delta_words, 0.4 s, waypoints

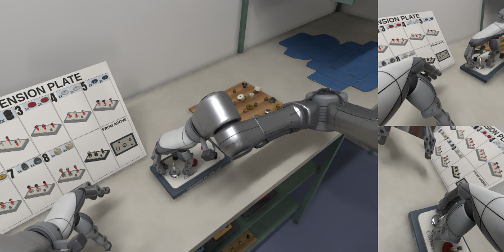R -62 556 426, 0 100 0, -98 0 22, 41, tips 14 22 134, 26 79 136, 6 79 136, -11 44 71. L -206 523 277, 38 89 26, 31 15 -94, 104, tips 9 10 133, 25 -112 135, 6 -113 135, -11 -113 131. Base. Camera 601, -3 68 73, 100 4 0

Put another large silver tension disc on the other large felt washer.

R right 5 up 56 away 4 open 1t500500500i500500500m500500500r500500500 L right 0 tipaway 0 B500500500
